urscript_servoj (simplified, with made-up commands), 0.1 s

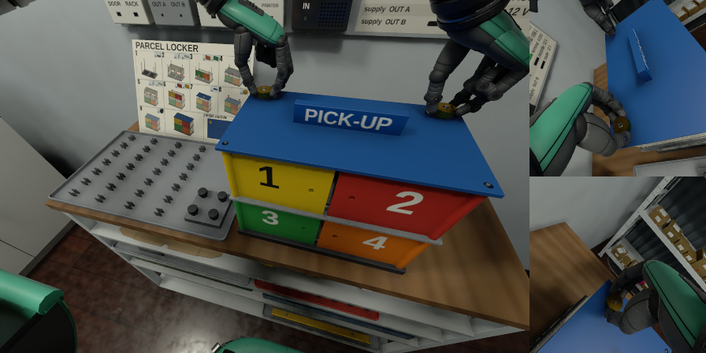R joints 143 24 -123 94 100 -101 127, 515 -162 290, 1 0 -100, 29 -96 0, 22, tips 16 27 124, 24 64 125, 6 65 125, -10 42 56, -22 42 51. L joints 122 50 -100 91 128 -69 -39, 517 134 290, 0 0 -100, -23 97 0, 21, tips 17 -28 124, 24 -64 126, 6 -65 126, -10 -43 56, -22 -42 51. Torso joints 230. Base. Head 15 40. Camera 141 23 480, 64 20 -74, 26 -96 -4
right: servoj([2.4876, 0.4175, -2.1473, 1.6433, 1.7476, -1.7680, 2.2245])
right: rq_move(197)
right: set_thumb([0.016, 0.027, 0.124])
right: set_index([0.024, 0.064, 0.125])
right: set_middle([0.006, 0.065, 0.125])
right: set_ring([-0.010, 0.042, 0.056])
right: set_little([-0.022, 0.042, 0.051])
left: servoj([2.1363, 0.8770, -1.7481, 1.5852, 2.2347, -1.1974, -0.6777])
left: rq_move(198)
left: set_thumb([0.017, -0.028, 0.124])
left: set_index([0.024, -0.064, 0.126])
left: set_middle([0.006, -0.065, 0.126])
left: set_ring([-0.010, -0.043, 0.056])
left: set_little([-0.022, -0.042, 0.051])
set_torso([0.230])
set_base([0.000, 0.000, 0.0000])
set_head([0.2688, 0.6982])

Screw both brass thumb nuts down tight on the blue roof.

right: servoj([2.5018, 0.4818, -2.1280, 1.7228, 1.6799, -1.6988, 2.0784])
right: rq_move(192)
right: set_thumb([0.016, 0.026, 0.124])
right: set_index([0.024, 0.065, 0.125])
right: set_ring([-0.011, 0.042, 0.056])
left: servoj([2.1957, 0.9028, -1.7972, 1.6642, 2.1429, -1.1156, -0.4508])
left: rq_move(195)
left: set_thumb([0.016, -0.028, 0.124])
left: set_index([0.024, -0.066, 0.125])
left: set_middle([0.006, -0.067, 0.125])
left: set_ring([-0.011, -0.043, 0.056])
left: set_little([-0.021, -0.042, 0.051])
set_base([0.000, 0.000, -0.0003])
